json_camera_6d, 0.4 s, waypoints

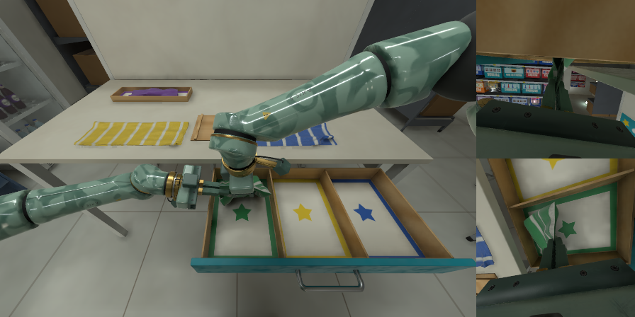R 20 78 437, 12 55 83, 0 84 -55, 3. L -38 90 459, 97 14 19, 1 -82 57, 5. Base. Head 0 46. Camera 1191, 0 -70 -72
{"right": {"position": [0.020, 0.078, 0.437], "rotation": [0.993, -0.066, -0.099, 0.000, 0.836, -0.549], "gripper": 0.003}, "left": {"position": [-0.038, 0.090, 0.459], "rotation": [-0.239, 0.556, 0.796, 0.006, -0.819, 0.574], "gripper": 0.005}, "base": [0.000, 0.000, 0.000], "head": [-0.001, 0.797]}

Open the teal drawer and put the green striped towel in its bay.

{"right": {"position": [0.018, 0.101, 0.401], "rotation": [0.992, -0.059, -0.115, -0.005, 0.870, -0.492], "gripper": 0.000}, "left": {"position": [-0.039, 0.112, 0.425], "rotation": [-0.240, 0.499, 0.833, 0.003, -0.858, 0.514], "gripper": 0.006}, "base": [0.000, 0.000, 0.000], "head": [-0.001, 0.797]}
